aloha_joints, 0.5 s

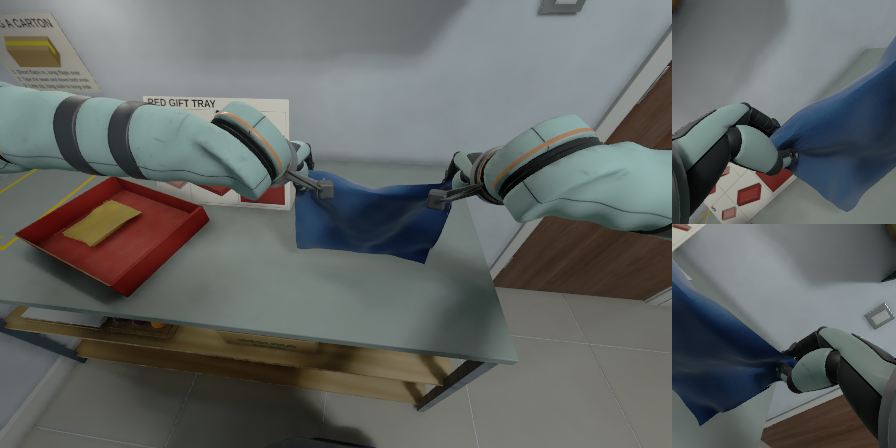R joints 89 62 -58 128 84 -111 118, 521 -123 1032, 26 0 -97, 97 0 26, 0, tips 15 48 98, 19 61 109, 3 49 106. L joints 110 67 -83 128 81 -93 121, 522 122 1033, 25 -1 -97, -97 0 -25, 0, tips 14 -36 102, 19 -47 105, 4 -46 104. Torso joints 193. Base. Head 8 36. Camera 180 13 1311, 67 11 -73, 14 -99 -3
[1.914, 1.167, -1.442, 2.226, 1.418, -1.630, 2.107, 0.00, 0.014, -0.036, 0.102, 0.019, -0.047, 0.105, 0.004, -0.046, 0.104, 1.552, 1.082, -1.011, 2.231, 1.464, -1.937, 2.066, 0.00, 0.015, 0.048, 0.098, 0.019, 0.061, 0.109, 0.003, 0.049, 0.106, 0.193, 0.000, 0.000, 0.000, 0.138, 0.629]

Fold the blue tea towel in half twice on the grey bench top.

[1.915, 1.168, -1.442, 2.230, 1.419, -1.633, 2.110, 0.00, 0.014, -0.047, 0.097, 0.017, -0.036, 0.101, 0.004, -0.043, 0.103, 1.553, 1.084, -1.011, 2.235, 1.465, -1.939, 2.069, 0.00, 0.017, 0.055, 0.094, 0.019, 0.059, 0.109, 0.003, 0.047, 0.106, 0.193, -0.060, -0.069, -0.002, 0.138, 0.629]
